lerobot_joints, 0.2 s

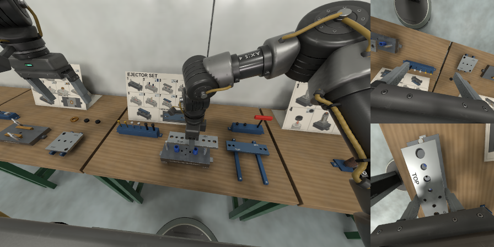R joints 114 -1 -107 104 -67 20 -72, 445 4 156, 0 -1 -100, 100 -5 0, 58. L joints -15 142 28 112 -69 46 142, 420 395 361, 0 0 -100, 0 100 0, 110. Torso joints 732. Base. Camera 132 8 579, 69 6 -72, 9 -100 0
{"right_j1.pos": 114.1, "right_j2.pos": -1.1, "right_j3.pos": -107.3, "right_j4.pos": 103.7, "right_j5.pos": -67.3, "right_j6.pos": 19.5, "right_j7.pos": -72.0, "right_grip.pos": 53, "left_j1.pos": -15.1, "left_j2.pos": 142.3, "left_j3.pos": 28.1, "left_j4.pos": 112.3, "left_j5.pos": -69.2, "left_j6.pos": 46.4, "left_j7.pos": 141.9, "left_grip.pos": 100, "t1.pos": 732.1, "forward.pos": 0.0, "left.pos": 0.0, "turn_left.pos": 0.0}

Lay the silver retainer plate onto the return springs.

{"right_j1.pos": 113.4, "right_j2.pos": -4.5, "right_j3.pos": -107.3, "right_j4.pos": 99.6, "right_j5.pos": -67.3, "right_j6.pos": 19.9, "right_j7.pos": -72.6, "right_grip.pos": 45, "left_j1.pos": -15.0, "left_j2.pos": 142.2, "left_j3.pos": 28.2, "left_j4.pos": 112.5, "left_j5.pos": -69.2, "left_j6.pos": 46.4, "left_j7.pos": 142.1, "left_grip.pos": 100, "t1.pos": 732.4, "forward.pos": 0.0, "left.pos": 0.0, "turn_left.pos": 0.0}
